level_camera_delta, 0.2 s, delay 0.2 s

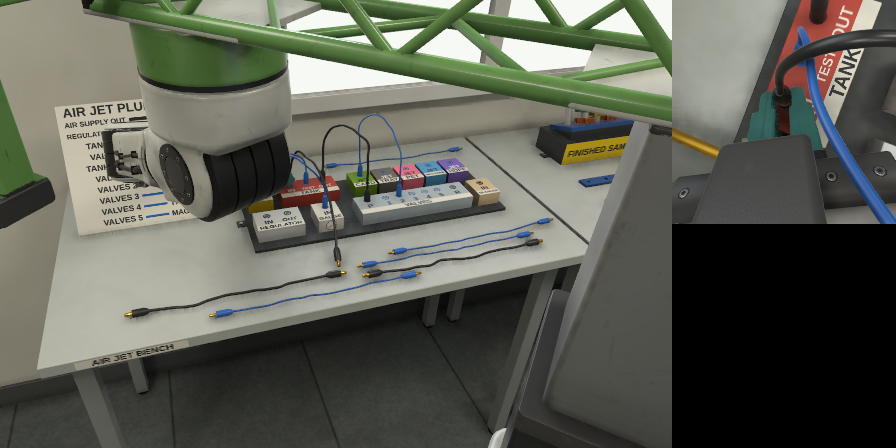R -114 685 1175, 42 78 46, 74 0 -67, 15. Base. Camera 755, 1 57 82, 100 -2 0

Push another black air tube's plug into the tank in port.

R499512499499500501485 B500500500
